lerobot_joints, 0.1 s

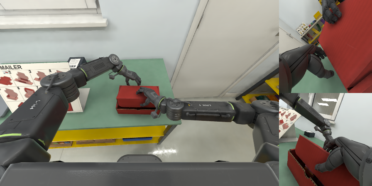R joints 58 49 -96 128 -15 -39 106, 431 -4 886, 22 58 -79, 83 31 46, 54, tips 16 4 104, 18 70 105, 3 71 105, -11 70 102, -23 68 92. L joints 72 18 -90 49 128 -64 -82, 572 38 825, -8 -13 -99, 13 98 -14, 50, tips 12 -8 104, 18 -71 106, 3 -71 105, -10 -71 102, -23 -73 92. Torso joints 702. Base. Head 0 54. Camera 126 -1 1362, 58 0 -81, 0 -100 0
{"right_j1.pos": 57.8, "right_j2.pos": 49.3, "right_j3.pos": -95.5, "right_j4.pos": 127.8, "right_j5.pos": -14.9, "right_j6.pos": -38.7, "right_j7.pos": 106.0, "right_grip.pos": 67, "right_thumb_x.pos": 16.1, "right_thumb_y.pos": 3.9, "right_thumb_z.pos": 104.4, "right_index_x.pos": 17.8, "right_index_y.pos": 69.6, "right_index_z.pos": 105.2, "right_middle_x.pos": 3.2, "right_middle_y.pos": 71.1, "right_middle_z.pos": 105.1, "right_ring_x.pos": -10.8, "right_ring_y.pos": 70.4, "right_ring_z.pos": 102.3, "right_little_x.pos": -23.2, "right_little_y.pos": 68.2, "right_little_z.pos": 91.9, "left_j1.pos": 72.0, "left_j2.pos": 18.2, "left_j3.pos": -90.0, "left_j4.pos": 49.0, "left_j5.pos": 127.6, "left_j6.pos": -64.4, "left_j7.pos": -81.9, "left_grip.pos": 62, "left_thumb_x.pos": 12.4, "left_thumb_y.pos": -8.3, "left_thumb_z.pos": 104.2, "left_index_x.pos": 17.7, "left_index_y.pos": -71.0, "left_index_z.pos": 105.6, "left_middle_x.pos": 3.5, "left_middle_y.pos": -70.7, "left_middle_z.pos": 105.1, "left_ring_x.pos": -10.2, "left_ring_y.pos": -71.0, "left_ring_z.pos": 102.1, "left_little_x.pos": -23.3, "left_little_y.pos": -72.7, "left_little_z.pos": 91.8, "t1.pos": 702.4, "forward.pos": 0.0, "left.pos": 0.0, "turn_left.pos": 0.0, "pan.pos": -0.1, "tilt.pos": 54.4}

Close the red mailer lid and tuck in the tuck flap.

{"right_j1.pos": 52.4, "right_j2.pos": 48.8, "right_j3.pos": -93.9, "right_j4.pos": 126.8, "right_j5.pos": -24.4, "right_j6.pos": -39.5, "right_j7.pos": 107.3, "right_grip.pos": 65, "right_thumb_x.pos": 13.2, "right_thumb_y.pos": 6.5, "right_thumb_z.pos": 104.4, "right_index_x.pos": 17.8, "right_index_y.pos": 70.6, "right_index_z.pos": 105.2, "right_middle_x.pos": 3.2, "right_middle_y.pos": 72.1, "right_middle_z.pos": 105.1, "right_ring_x.pos": -10.5, "right_ring_y.pos": 68.8, "right_ring_z.pos": 102.5, "right_little_x.pos": -23.2, "right_little_y.pos": 68.2, "right_little_z.pos": 91.9, "left_j1.pos": 72.0, "left_j2.pos": 18.2, "left_j3.pos": -90.0, "left_j4.pos": 48.9, "left_j5.pos": 127.6, "left_j6.pos": -64.5, "left_j7.pos": -82.0, "left_grip.pos": 62, "left_thumb_x.pos": 12.5, "left_thumb_y.pos": -8.3, "left_thumb_z.pos": 104.2, "left_index_x.pos": 18.7, "left_index_y.pos": -70.1, "left_index_z.pos": 105.6, "left_middle_x.pos": 3.6, "left_middle_y.pos": -70.5, "left_middle_z.pos": 105.1, "left_ring_x.pos": -10.1, "left_ring_y.pos": -70.8, "left_ring_z.pos": 102.1, "left_little_x.pos": -23.2, "left_little_y.pos": -72.4, "left_little_z.pos": 91.6, "t1.pos": 702.4, "forward.pos": -0.2, "left.pos": 0.2, "turn_left.pos": 0.0, "pan.pos": -0.2, "tilt.pos": 54.3}
